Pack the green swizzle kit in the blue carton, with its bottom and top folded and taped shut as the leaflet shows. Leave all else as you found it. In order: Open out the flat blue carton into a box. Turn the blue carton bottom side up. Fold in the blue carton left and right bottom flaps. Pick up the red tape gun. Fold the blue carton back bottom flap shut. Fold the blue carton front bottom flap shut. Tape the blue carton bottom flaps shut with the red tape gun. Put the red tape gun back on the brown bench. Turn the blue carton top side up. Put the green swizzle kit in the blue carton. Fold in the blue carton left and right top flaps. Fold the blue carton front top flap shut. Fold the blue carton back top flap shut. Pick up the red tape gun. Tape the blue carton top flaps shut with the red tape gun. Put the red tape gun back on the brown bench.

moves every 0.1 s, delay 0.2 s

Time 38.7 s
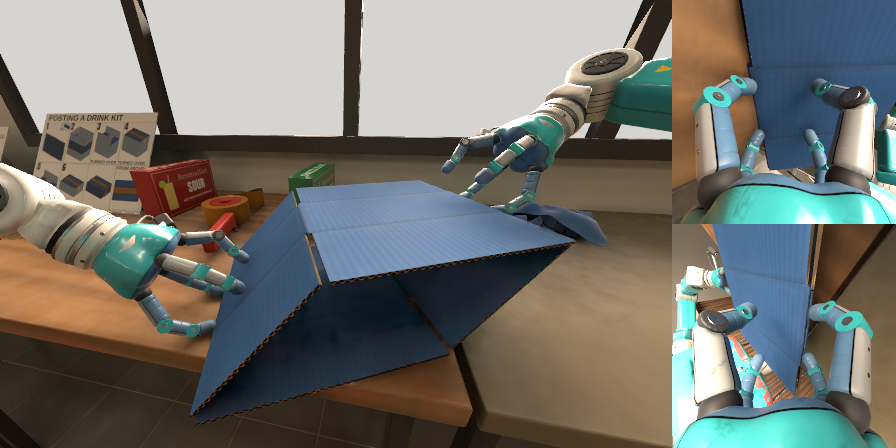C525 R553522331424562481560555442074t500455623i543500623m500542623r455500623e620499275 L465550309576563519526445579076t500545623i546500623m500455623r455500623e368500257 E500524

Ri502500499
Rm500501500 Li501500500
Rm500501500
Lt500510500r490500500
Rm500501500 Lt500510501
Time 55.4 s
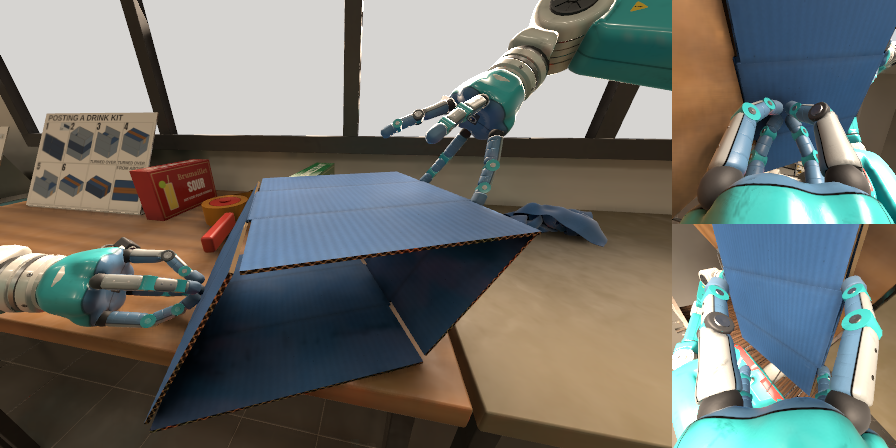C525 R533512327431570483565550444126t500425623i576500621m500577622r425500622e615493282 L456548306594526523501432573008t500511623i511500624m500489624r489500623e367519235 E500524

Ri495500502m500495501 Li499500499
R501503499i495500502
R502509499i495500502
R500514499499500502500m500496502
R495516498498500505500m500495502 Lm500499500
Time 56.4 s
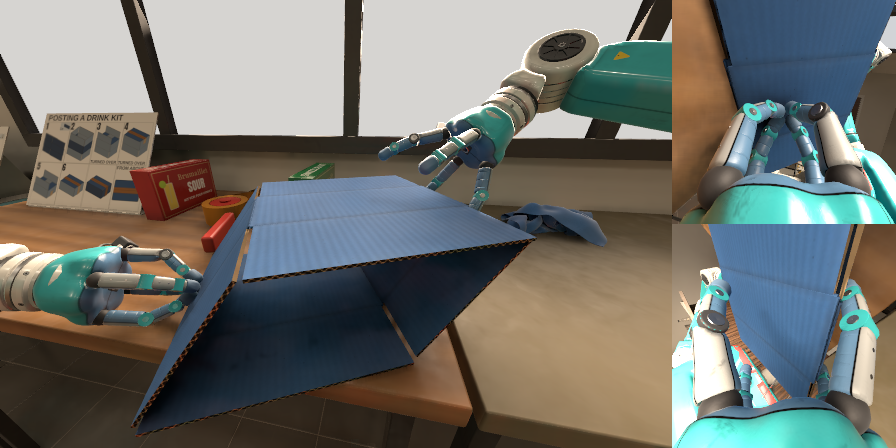C525 R531521326425563481561555442126t500427623i572500623m500571623r427500623e615500279 L455547306594526523501432573005t500511623i508500621m500492621r489500623e367518234 E500524

R492513498498500508500m500499501 Li506500503m500494503
R492513498498500507500i497500502m500500501 Li507500503
R493513498498500507500 Lm500493503
R495509498499500506500i498500501 Li508500504
R497504499m500499500 Lm500493504
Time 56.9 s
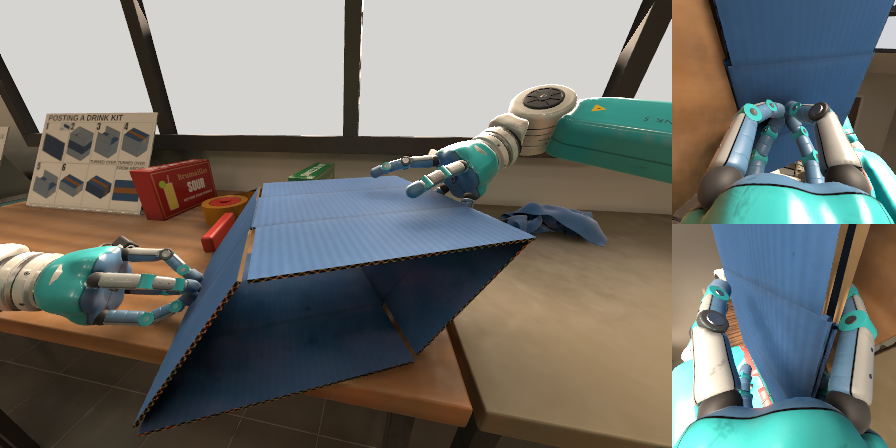C525 R527528325417552479553560440126t500427623i571500624m500572624r427500623e612509277 L455547306594526524501432573005t500511623i508500622m500492622r489500623e367518234 E500524

Ri498500501 Li508500504m500493504
Ri498500501m500500499 Lm500492504
Ri501500499m500501499 Li508500503m500492503
Rt500497499i503500498m500503499r498500499 Li508500503
Rt500488494i513500493m500512494r488500494 Li508500503m500492503
Rt500477485i523500485m500523485r477500485 Li508500503
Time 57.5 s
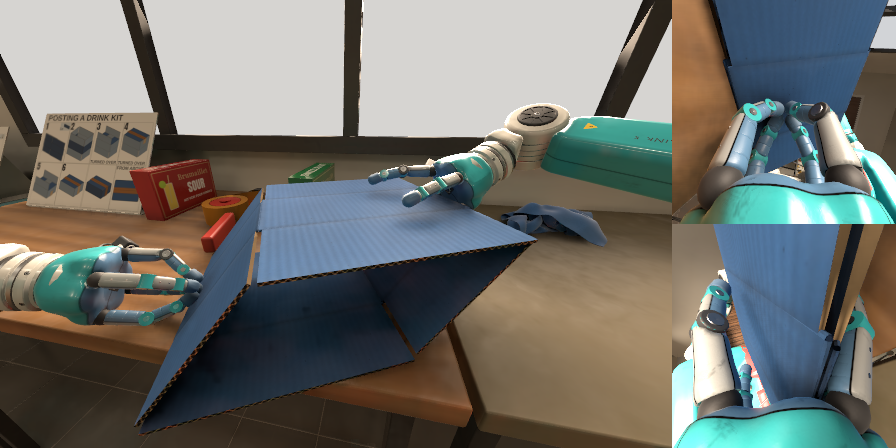C525 R526531325415549479550562440126t500427623i572500624m500572623r427500623e611512276 L455547306594526524501432573006t500511623i509500623m500491623r489500623e367518234 E500524

Rt500473479i527500479m500527479r473500479 Lm500492503
Rt500480482i522500481m500522481r479500481 Li508500503
hold
Ri506500493m500506493 Li508500503
Ri503500496m500503496
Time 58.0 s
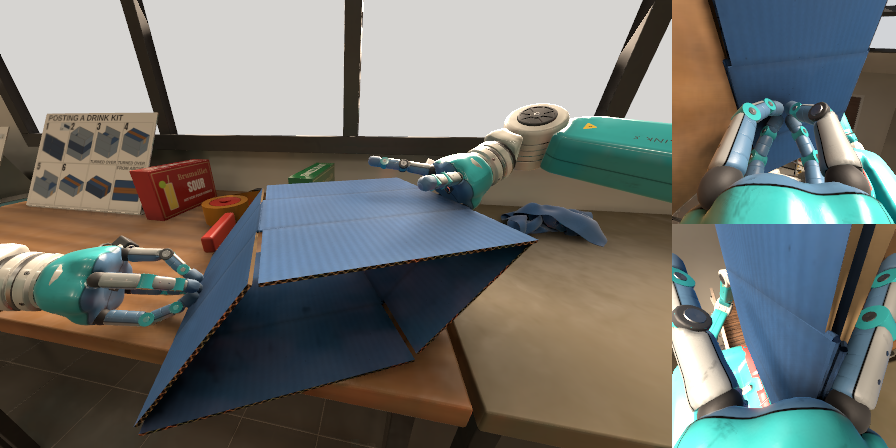C525 R526531325415548479550562440126t500398603i600500605m500600604r400500605e611512276 L456547306594526524501432573007t500511623i510500623m500490623r489500623e367518234 E500524

Ri503500495m500503495
R499496499500500499500 Li508500503m500492503
R496492499501500497500i503500496m500503496
R494490498501500495500
R492491498501500494500
R491493498502500494500i503500495m500503495
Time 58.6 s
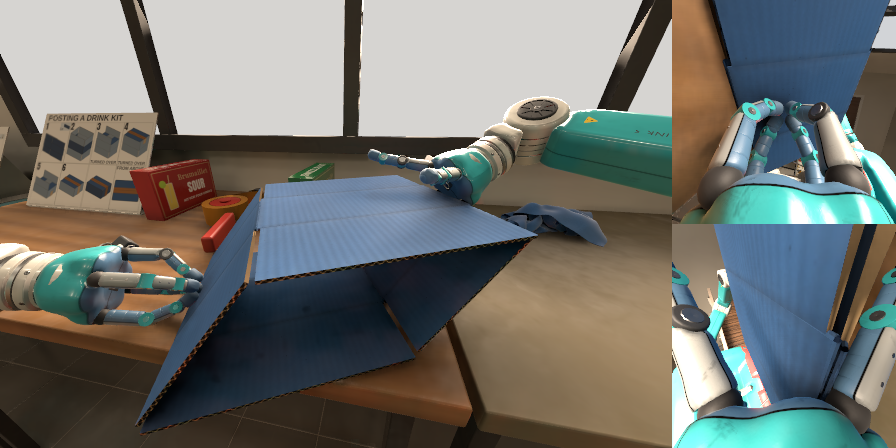C525 R525529325416551479552561440126t500396600i605500600m500605600r398500603e611511276 L455547307594526524501431573007t500511623i510500623m500490623r489500623e367518235 E500524

R490493497502500494500 Li509500503
R490493497502500494500 Li508500503
R489494496502500494500
R488495496502500493500 Li503500501m500497501
R487496496501500493500m500503495 Li501500501m500499501
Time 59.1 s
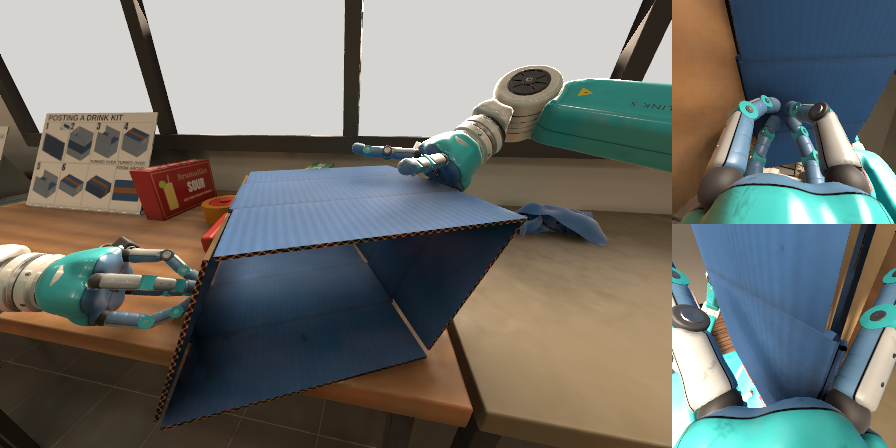C525 R521526323422560481558557442126t500396600i605500599m500605599r398500603e610506280 L456548306594526523501432573012t500511623i516500625m500485625r489500623e367518234 E500524

R487497496501500493500i503500495 Li500500501m500500501
R488498497502500493500 Li499500500m500501500
R489498497502500493500 Li498500499m500502499
R489498496502500493500 Li497500499m500502499
R488498496502500493500i504500495m500504495 Li497500499m500503499
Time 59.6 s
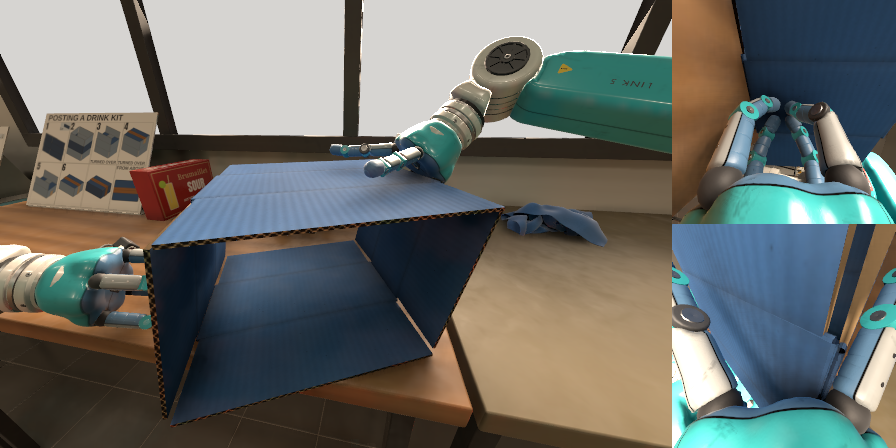C525 R514526322431570483565551444126t500396600i605500599m500605599r398500603e606501284 L456548306594526523501432573012t500511624i515500625m500485625r489500623e367518234 E500524

R487500496502500493500 Li497500499m500503499
R488501496502500494500i504500494m500504494 Lt500501500
R488502495502500493500i505500493m500505493 Lm500502499
R488503495502500493500i503500496 Li499500499m500501499
R487505496502500493500
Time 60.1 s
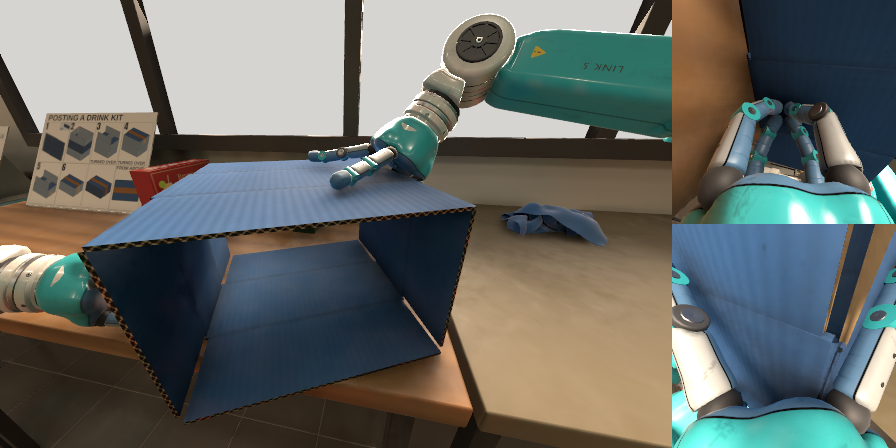C525 R508527320440579485571544445126t500396600i605500600m500605599r398500603e600497288 L456548306594526524501432573008t500510623i512500624m500489624r489500623e367519234 E500524

R488506496502500493500m500504493r496500495 Lt500502501
R489507497502500493500
R493506497502500495500t500499499i503500496 Lt500504502r499500501
R497503498 L502497500
Lt500505502
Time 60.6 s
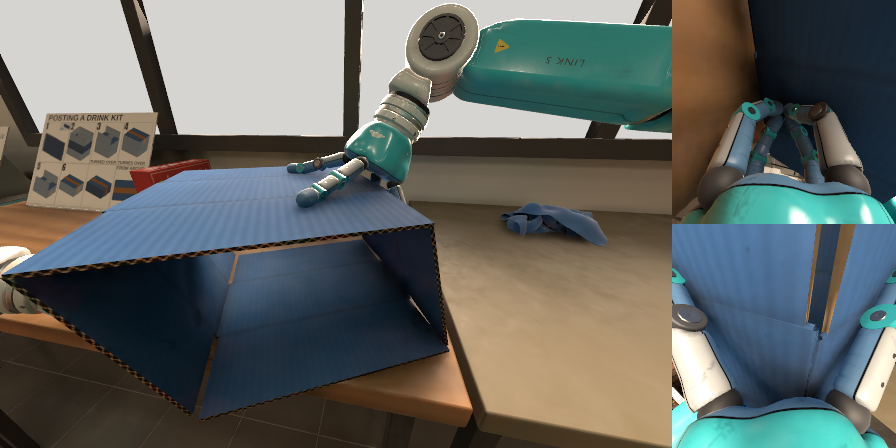C525 R503530319450586488576536446126t500395599i604500600m500605599r395500599e593494292 L455548306594527523501432573005t500508622i511500623m500489623r491500622e367519234 E500524

Ri503500495 Lr498500501
Lt500506502
R498501499500500498500 L497497499t500506503r497500502
R496500498501500495500t500499499r498500498 L489497496
R493500498501500493500 L481497495t500505503r498500501
R492502498501500493500i503500496m500504493 L478498494t500500501r500500499
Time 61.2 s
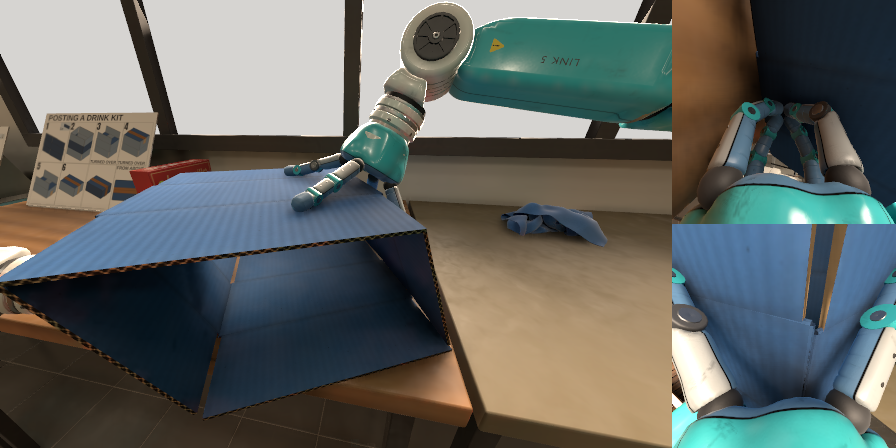C525 R502530319452587488577536447126t500395599i605500599m500605599r395500599e592493292 L455548306594526523501432573007t500510622i511500623m500489623r490500623e367519234 E500524

R491504498502500493500i501500499m500503496r497500496 L479499494t500497499r501500499
R490505497502500493500t500499498m500501499 L479499494
R489505497502501492500m500501499r497500496 L478499495
R490506497502500492500t500499498 L478499495t500499499
R490506497502500492500t500499498 L476495494
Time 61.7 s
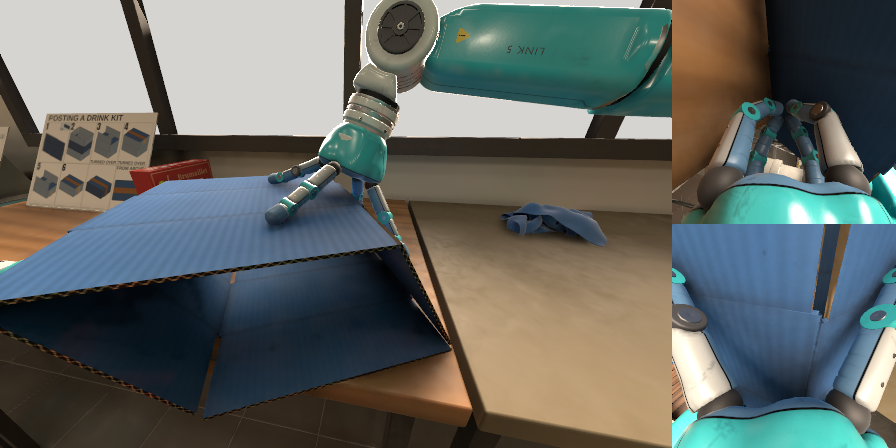C525 R498531318461592490580529448126t500395599i604500601m500605600r396500600e584490295 L446548304594526524501432573009t500512624i511500623m500489623r489500623e364516228 E500524

R491506498502500492500i501500498r497500496 L471490493
R491507498502500493500 L468487492
R490508498502500494500 L467486491
R491509497502501494500t500498497m500501498r497500495 L467486491
R491512496501500494500 L467486491
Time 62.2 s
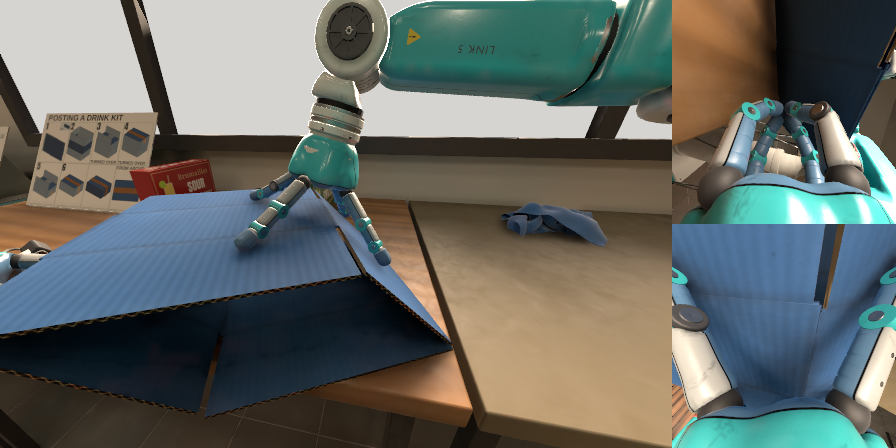C525 R492535316474596494584519449126t500396600i603500601m500604600r395500600e574487297 L430545300594526524501432573008t500511623i511500623m500489623r489500623e360511221 E500524

R490516496501500493500 L467487491
R490520495502500491500 L466487492
R492524495502500489500m500503497 L474490494
R492529495501500487500r498500497
R494534495502500486500m500503496 L497499501
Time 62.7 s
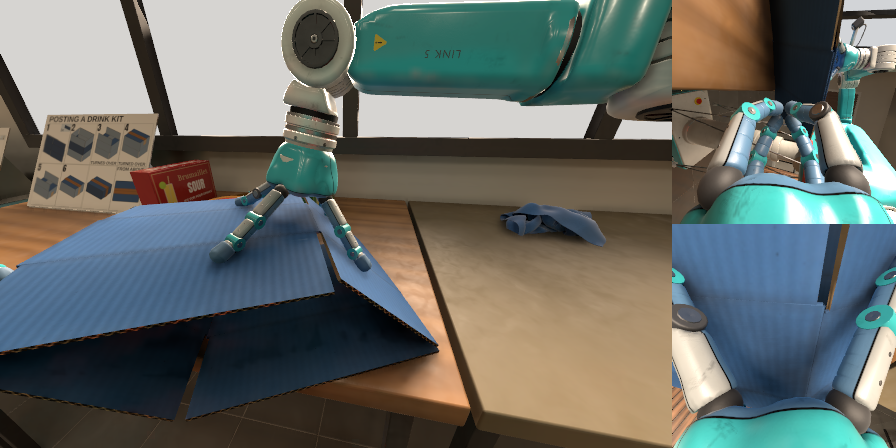C525 R487536316478597496584517448126t500395598i602500602m500603601r394500598e567487297 L414539296593527524501432573008t500511623i511500623m500489623r489500623e356502214 E500524

R498500502500500500500t500500499r499500498 L498501502
Rt500501500i504500495
Rt500500499r499500498
Rt500498498i503500496m500501498
Ri502500498m500501499
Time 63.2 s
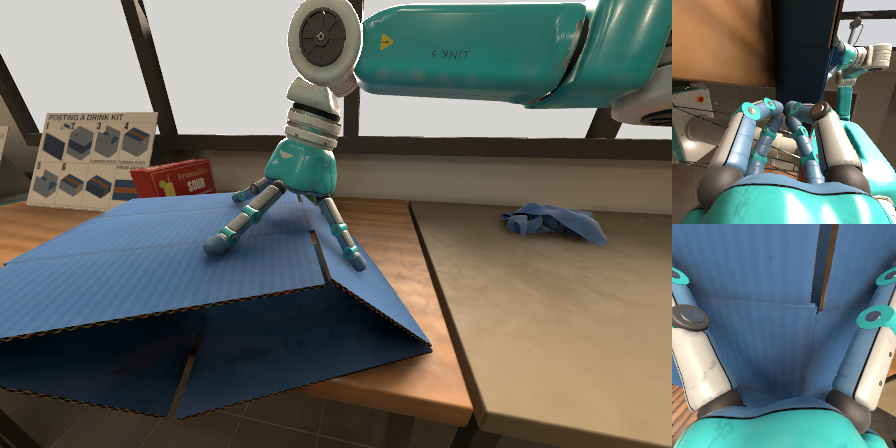C525 R485536316472596496583522448126t500396601i603500602m500605599r395500598e569487296 L409538294594526523501432573008t500511623i511500623m500489623r489500623e357501213 E500524

Rm500501499
R501502499r499500499
R501501499t500499498
hold
R501501500
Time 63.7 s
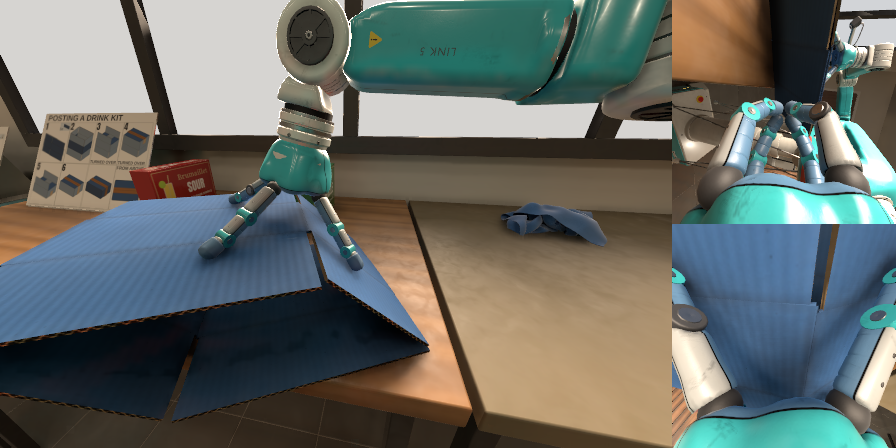C525 R485536316475597496583519448126t500395600i604500601m500604601r395500598e567486297 L409538294594526523501432573008t500511623i511500623m500489623r489500623e356501213 E500524

Rt500499499
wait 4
R500502500501500498500
hold
hold
hold
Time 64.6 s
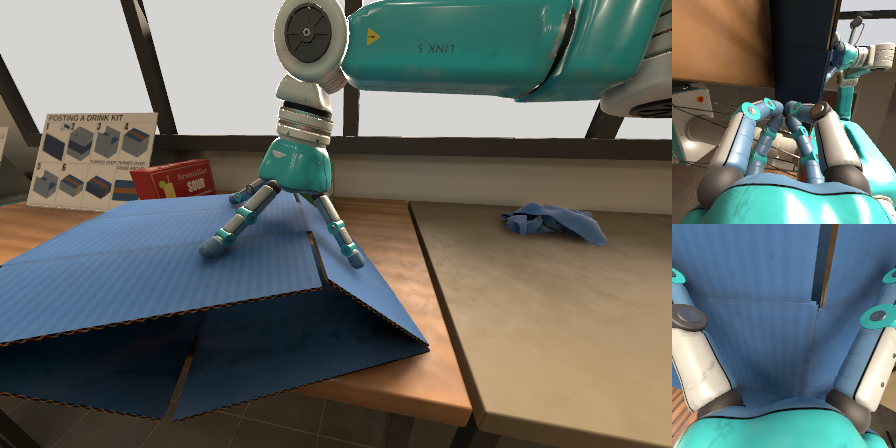C525 R485535316477597496584518448126t500395599i604500600m500604600r395500599e566486297 L409538295594526523501432573008t500511623i511500623m500489623r489500623e356501213 E500524

hold
hold
hold
hold
hold
hold
Rr499500499
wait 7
Rt500499500
hold
Rt500499499
hold
hold
R501502499t500498497
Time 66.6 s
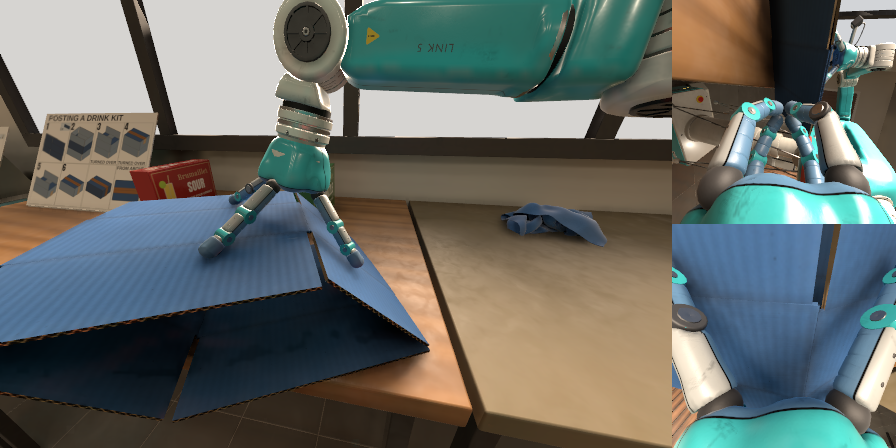C525 R485535316476597496584519449126t500396601i604500600m500604600r395500599e567486297 L409538295594526523501432573008t500511623i511500623m500489623r489500623e356501213 E500524

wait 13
Rt500500499
Rt500499500
hold
hold
hold
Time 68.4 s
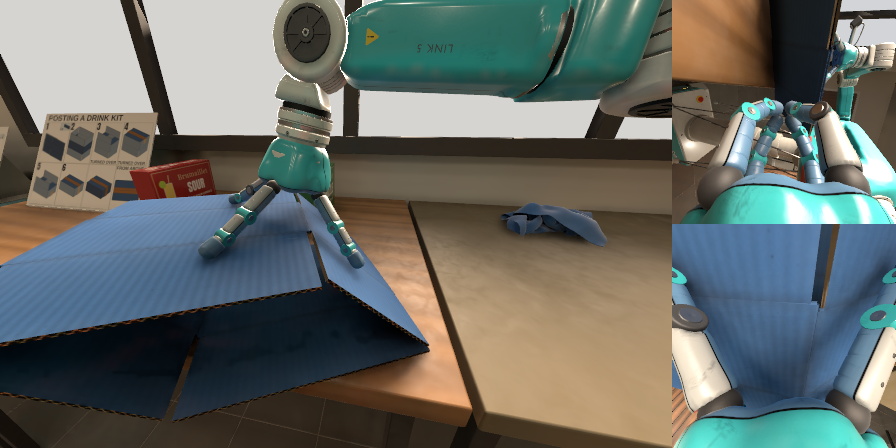C525 R485535316477597496584518448126t500395599i604500600m500604600r395500599e566486297 L409538295594526523501432573008t500511623i511500623m500489623r489500623e356501213 E500524

Rt500497496
hold
Rt500497496
Rt500497496
Rt500497496
hold
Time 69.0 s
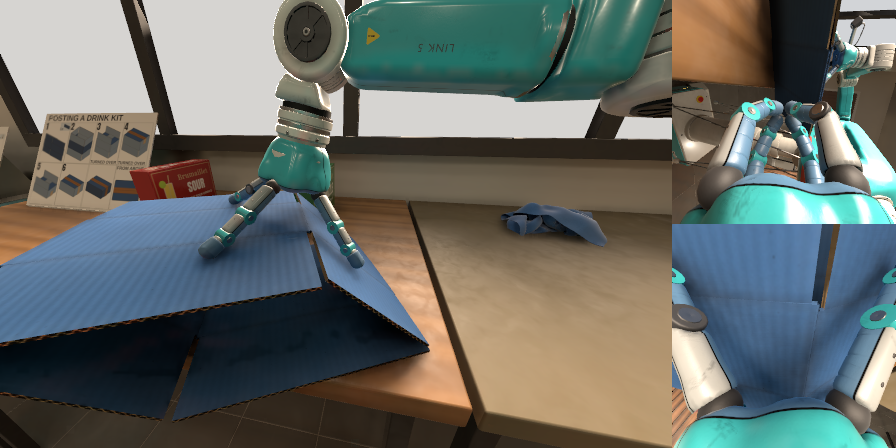C525 R485535316476597496584518448126t500396600i604500600m500604600r395500599e567486297 L409538295594526523501432573008t500511623i511500623m500489623r489500623e356501213 E500524

hold
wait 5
R502500500500500500500 L512504504
R504499501499499502500 L524509508
R506497502499499503500t500499498 L529511510
R507495502499500503500 L529510509
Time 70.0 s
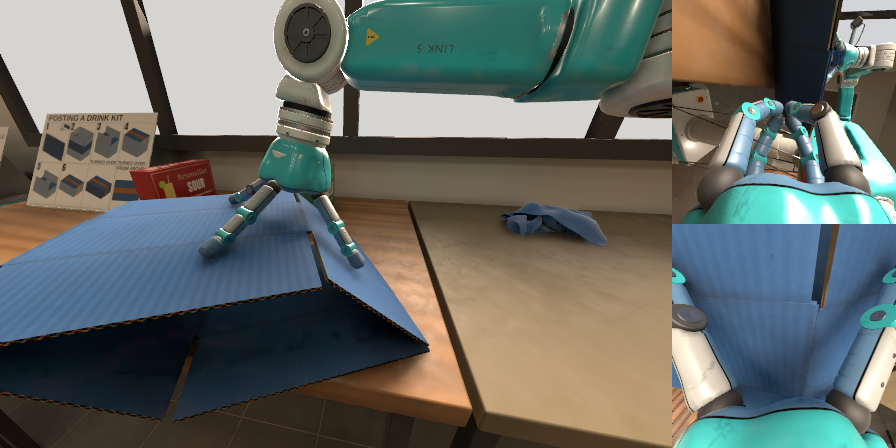C525 R485535316476597495584518448126t500395599i604500600m500604600r395500599e567486297 L411539295594526523501432573008t500511623i511500623m500489623r489500623e357502214 E500524

R506494501499500504500t500500499 L528510509
R506494501499500504500t500499500 L528511509
R507494501499500504500 L529511510
R507494501499500504500r499500499 L529510510
R508495501499500504500t500496495 L532506509
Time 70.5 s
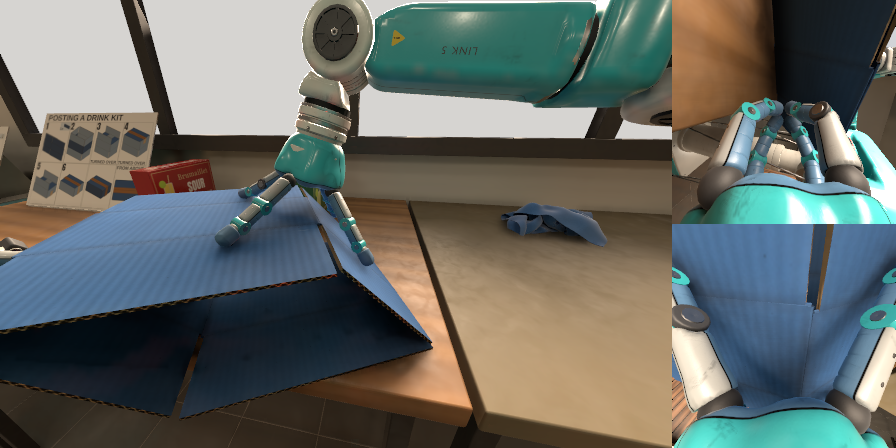C525 R488534317470595493582522448126t500396600i604500600m500604600r396500600e572487297 L426545300594526523501432573008t500511623i511500623m500489623r489500623e360510220 E500524

R507495501499500504500t500494493 L534501509
R507496501499500504500t500497496 L526498506
R507496501498500504500t500499499 L515498503
R507496501498500504500 L509499502
R507496501499500504500 L508498502
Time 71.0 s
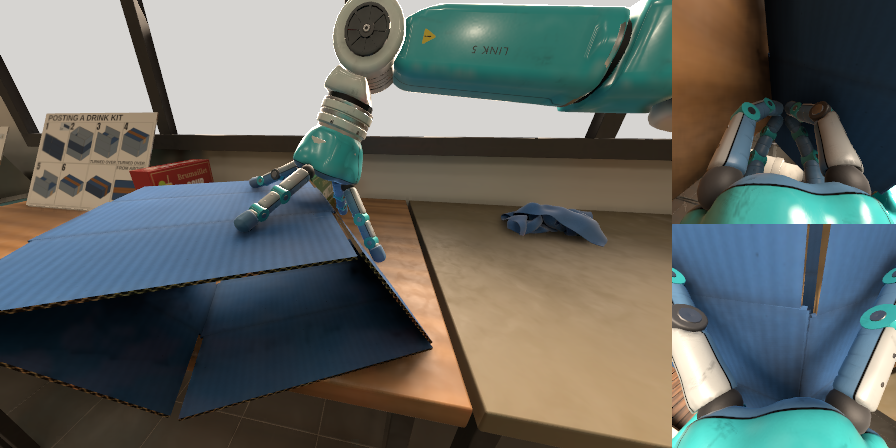C525 R492532318462592491581528448126t500395599i604500600m500604600r396500600e579489296 L442549305594526523501432573008t500511623i511500623m500489623r489500623e365517228 E500524

R504497500500500503500 L506498501
R502498500 L504498500
R505497501499500502500 L504499500
R511495503499500504500t500498498 L505499501
R515495503499500506500 L506498501
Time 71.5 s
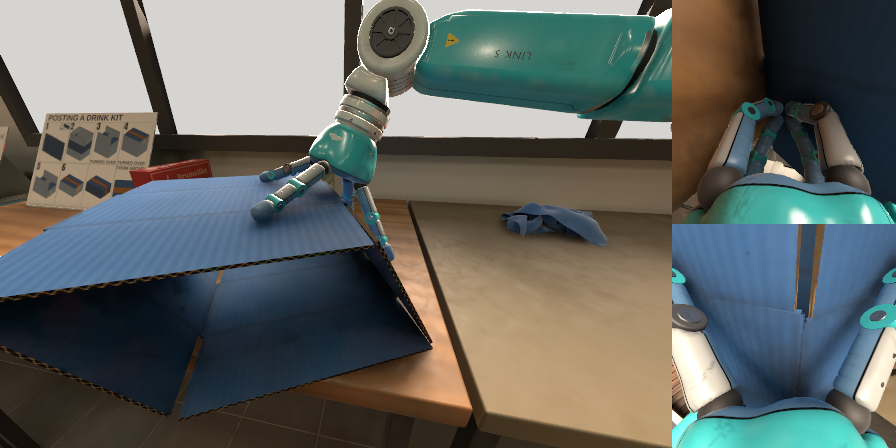C525 R494531318457590490579532447126t500396601i604500600m500604600r396500600e583491295 L446549306594526523501432573008t500511623i511500623m500489623r489500623e366518230 E500524

R515496502498500505500t500498497 L506497501
R514496502498500505500 L505498501
R514497502499500505500 L505498501
R515498503499500505500 L505498501
R515499503499500504500t500499500r498500498 L505498500
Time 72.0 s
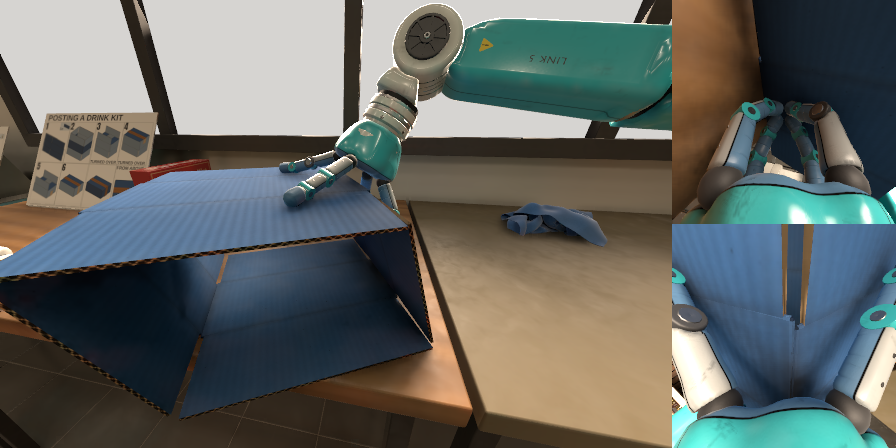C525 R501529320449585487576537446126t500395599i604500600m500604600r396500600e591493293 L449549307594526523501432573008t500511623i511500623m500489623r489500623e367518232 E500524

R515500503499500504500 L505499500
R514500503499499504500 L505499501
R509501502r498500497 L503498501
R503501500500500501500r498500497
Rt500500501
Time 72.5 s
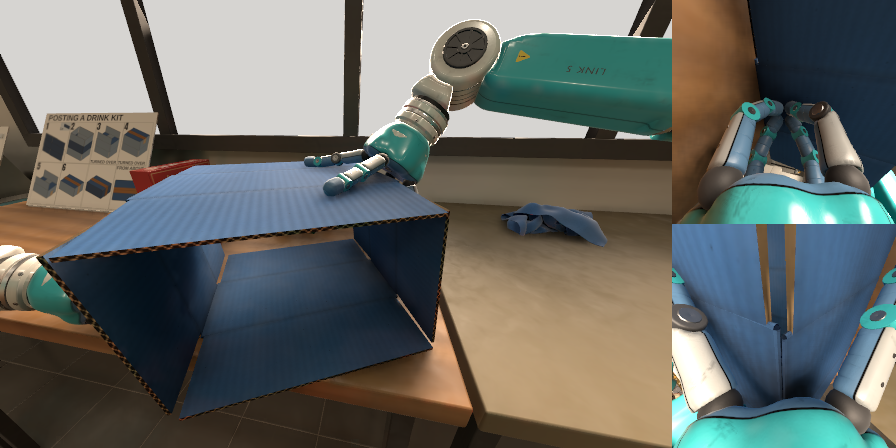C525 R509528322442580485572543445126t500395599i604500600m500604600r396500600e599496289 L452549308594526523501432573008t500511623i511500623m500489623r489500623e367519234 E500524

hold
hold
R500498499r498500497
R501496499t500499498
R502494500t500499498
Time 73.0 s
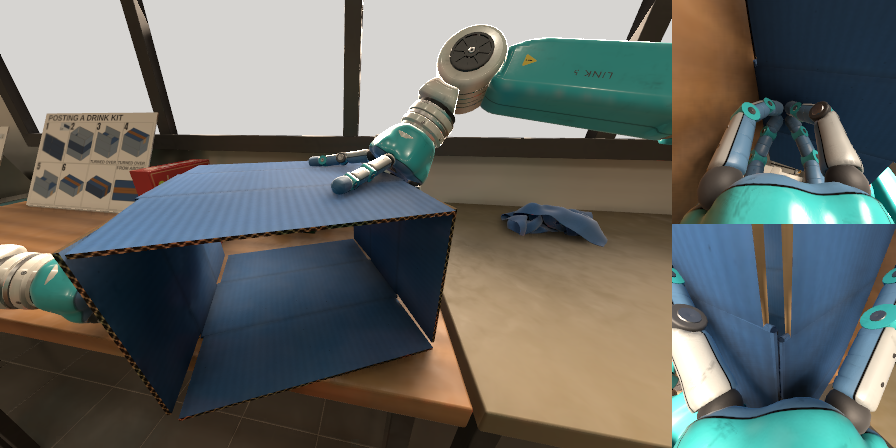C525 R509528322440579486571544446126t500396601i604500600m500604600r396500600e600497289 L452549308594526523501432573008t500511623i511500623m500489623r489500623e367519234 E500524

R504493501r498500498
R507494502
R508495501t500498498r499500499
R506497500
hold
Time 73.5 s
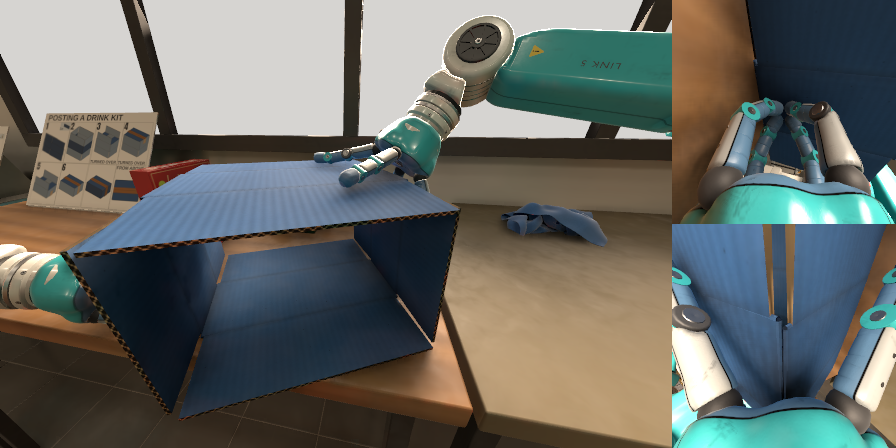C525 R512527323441579485572543445126t500397601i604500600m500604600r396500601e601496289 L452549308594526523501432573008t500511623i511500623m500489623r489500623e367519234 E500524

hold
hold
R511496503499500506500 L497495499500499498500t500508500i509500500m500491500r491500500
R523494506497500512500 L495492498500499497500t500517500i517500500m500483500r483500500
R529494508496500514500 L494491497501500497500t500524500i524500500m500476500r476500500
R527493507496500514500 L493491498501500497500t500526500i527500500m500472500r473500500
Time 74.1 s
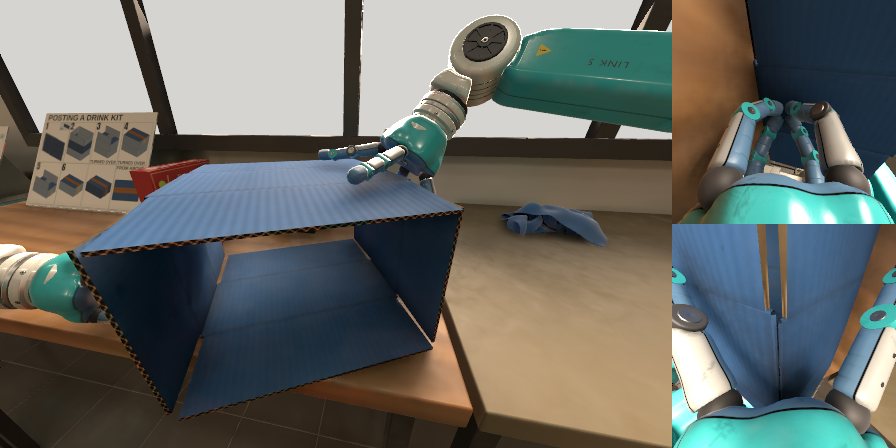C525 R513526323440579485572544446126t500396600i604500600m500604600r396500601e603496287 L452548308594526524501432573008t500511623i511500623m500489623r489500623e367519233 E500524

R523495506496500515500 L493491498501500496500i521500500r479500500
R521498505496500515500 L494491497501500496500t500510500
R517502503496500514500 L495492498501500496500
R512503502497500513500 L496493498501500496500r498500500
R507502501498500509500 L498495499
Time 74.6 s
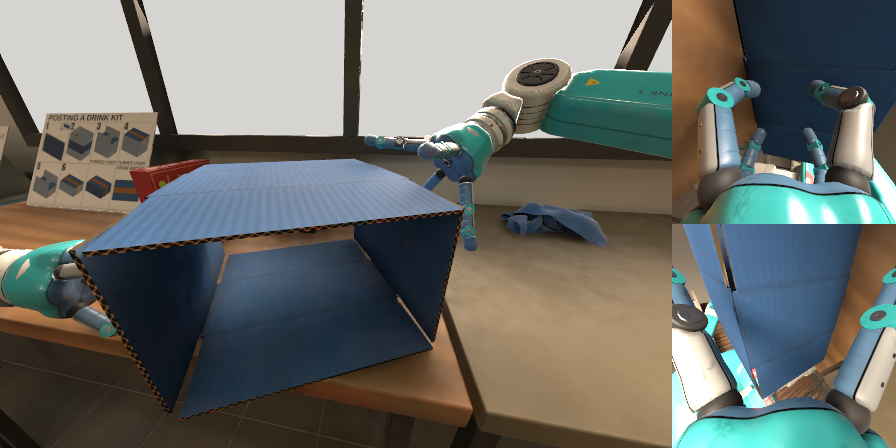C525 R527524327420557480556558441126t500396600i604500600m500604600r396500601e611504280 L448544307595519525495431572073t500544623i543500623m500457623r457500623e367520230 E500524

hold
hold
hold
L500498499
R500499499500500501500t500503503i496500504m500496504r504500504
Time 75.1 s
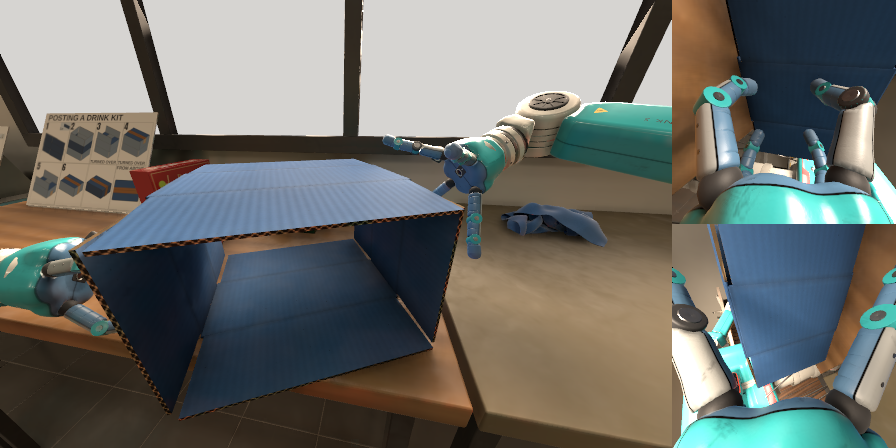C525 R531525328414545478548563440126t500395600i604500600m500604600r396500601e612508277 L447542307596515525493431572076t500545623i545500623m500455623r455500623e367521229 E500524

R500504499499500506500t500512510i488500511m500488511r513500511 L499496499501500498500
R501509499497500511500t500511509i489500509m500489509r511500509 L499494499501500496500
R501512500496500514500t500505502i495500503m500495503r505500503 L500493499501500495500
R499514499496500514500i501500498m500500498r499500498 L501493500502500496500
R498514498496500514500t500499496i503500496r497500496 L502493500502500495500
R498514498497500515500t500506504i514500486m500499499r485500486 L502493500501500495500
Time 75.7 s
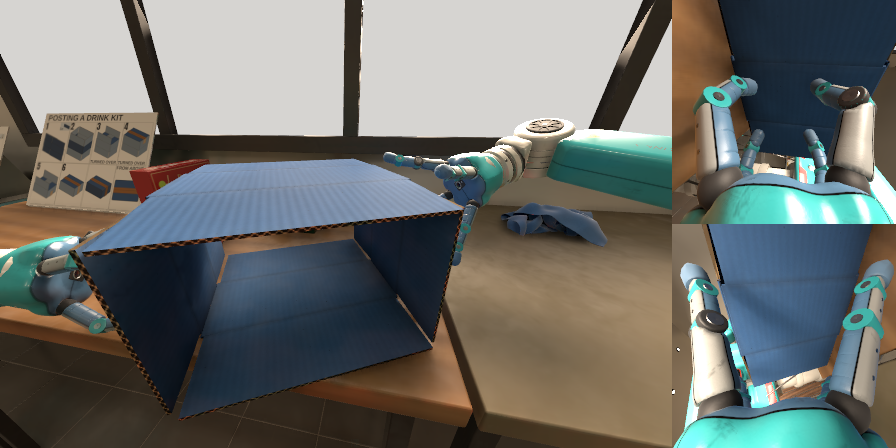C525 R531528328408532477540567437126t500410614i591500613m500591613r410500614e610514275 L447541307596511525489430571076t500545623i545500623m500455623r455500623e368522228 E500524

R498515499497500515500t500511509m500492505 L502494500501500495500
R498514500497500513500t500511509m500489508 L502495500501500495500
R499508500498500508500t500513508m500490507
R500501499499500503500t500513506m500487508 L501497499
R500498499t500511503m500486505
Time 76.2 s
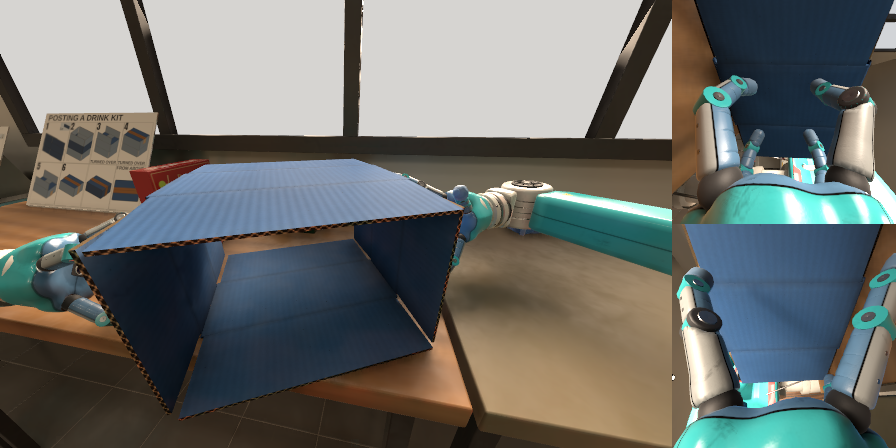C525 R530536328403506475521571433126t500417617i600500604m500586615r398500603e602524272 L448538307597501525483430569076t500545623i545500623m500455623r455500623e371526227 E500524

Rt500508501m500486503
Rt500507500m500489501
Rt500510500m500487500
Rt500510500m500487500
Rt500508500m500488500
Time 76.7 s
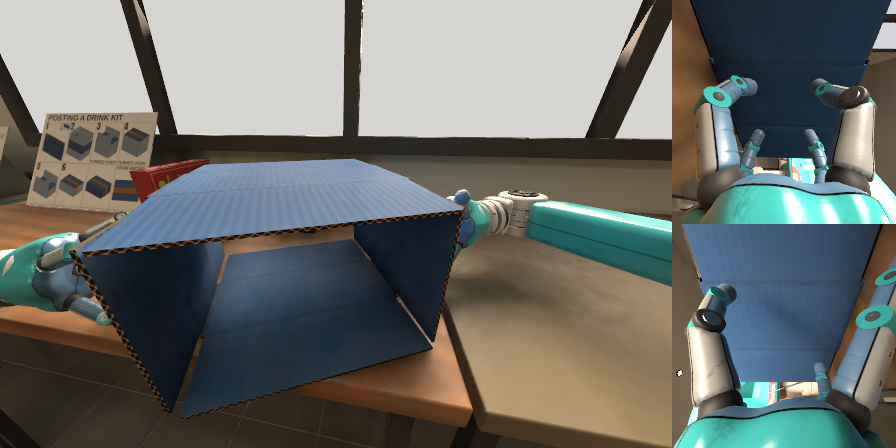C525 R530537328403503475519571432119t500433623i602500603m500566623r398500602e601525272 L448538307597501525483430569076t500545623i545500623m500455623r455500623e371526227 E500524

Rt500505500m500487500
Rt500505500m500494500
Rt500506500m500495500
Rt500507500m500496500
Rm500499500r499500498
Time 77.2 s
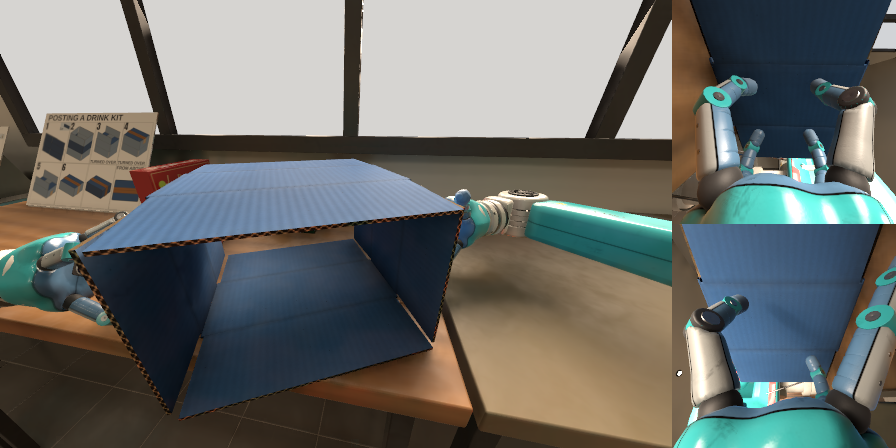C525 R530537328403503475519571432091t500445623i602500603m500549623r397500602e601525272 L448538307597501525483430569076t500545623i545500623m500455623r455500623e371526227 E500524

Rt500504500i495500505m500488499r506500506
Rt500498500i502500498m500498500r499500499
Rt500502500i494500505r506500505
Rt500503500i493500505r506500504
Ri490500507r510500506
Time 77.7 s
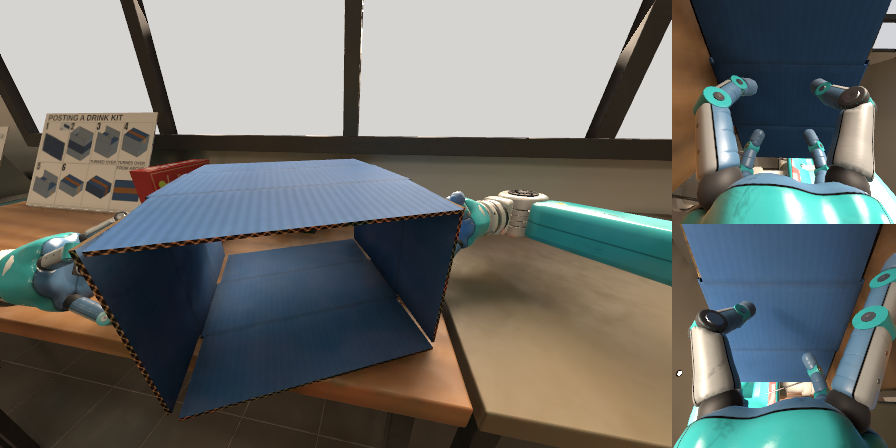C525 R530537328403503475519571432075t500453623i599500606m500541623r402500607e601525272 L448538307597501525483430569076t500545623i545500623m500455623r455500623e371526227 E500524

Ri489500507r511500507
Ri489500507r512500508
Ri490500507r512500508
Ri488500508r511500508
Ri488500506r511500506
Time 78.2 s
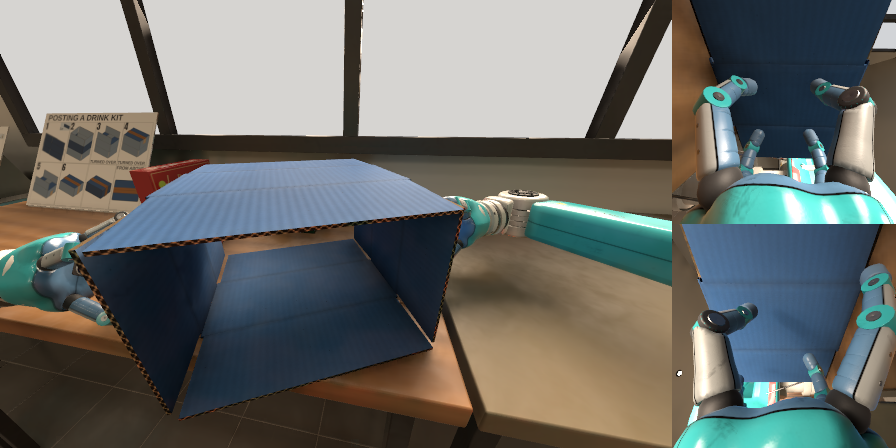C525 R530537328403503475519571432075t500455623i586500615m500544623r414500615e601525272 L448538307597501525483430569076t500545623i545500623m500455623r455500623e371526227 E500524

Ri487500504r512500504
Ri488500502r514500502
Ri488500501r512500500
Ri487500500r511500500
Rt500496500i488500500r511500500
